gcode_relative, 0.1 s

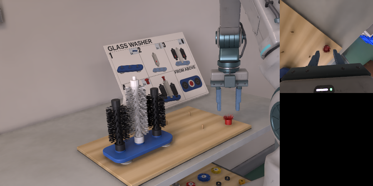R 528 -221 72, 0 0 -100, -56 -83 0, 46. Camera -234 418 434, 88 -38 -29, -42 -91 -7

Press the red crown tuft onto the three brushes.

G91 G1 X0.0 Y0.0 Z-3.0
